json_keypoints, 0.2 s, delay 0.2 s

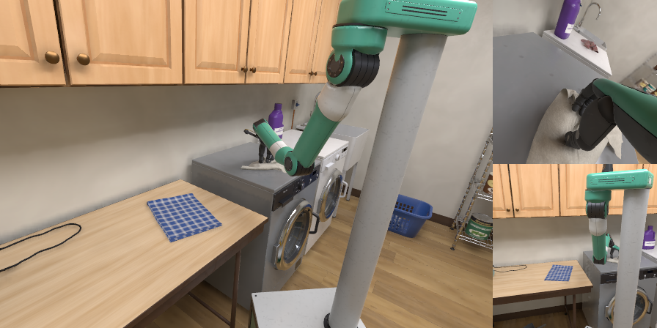R 144 -639 870, 2 -3 -100, -72 -69 1, 50, tips 22 23 153, 30 93 154, 6 93 154. Camera 517 780 1393, -17 -92 -35, -99 15 8
{"arm": {"points": [141.6, -634.9, 990.3, 169.2, -614.3, 870.1, 118.5, -662.8, 870.6], "thumb": [21.6, 22.6, 153.2], "index": [29.7, 93.4, 154.3], "middle": [5.8, 92.9, 154.4]}}

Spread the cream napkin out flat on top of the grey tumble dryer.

{"arm": {"points": [148.5, -577.9, 984.1, 177.8, -555.9, 864.1, 123.5, -605.4, 864.2], "thumb": [20.3, 19.8, 153.3], "index": [29.6, 93.5, 154.3], "middle": [5.6, 93.3, 154.3]}}
